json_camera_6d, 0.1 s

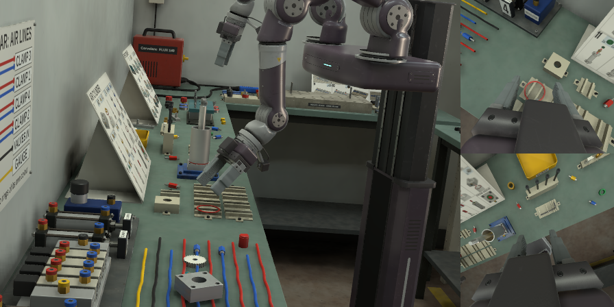R -26 -288 2257, -34 90 26, 20 -21 96, 50. L -48 73 1739, -67 72 -15, -45 -24 86, 70. Base. Camera 543, 9 -97 -22
{"right": {"position": [-0.026, -0.288, 2.257], "rotation": [-0.921, -0.374, 0.108, 0.196, -0.207, 0.958], "gripper": 0.050}, "left": {"position": [-0.048, 0.073, 1.739], "rotation": [-0.589, -0.648, -0.484, -0.449, -0.236, 0.862], "gripper": 0.070}, "base": [0.000, 0.000, 0.000]}

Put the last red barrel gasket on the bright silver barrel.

{"right": {"position": [-0.026, -0.288, 2.257], "rotation": [-0.921, -0.374, 0.108, 0.196, -0.207, 0.958], "gripper": 0.050}, "left": {"position": [-0.050, 0.095, 1.745], "rotation": [-0.592, -0.640, -0.490, -0.448, -0.245, 0.860], "gripper": 0.070}, "base": [0.000, 0.000, 0.000]}
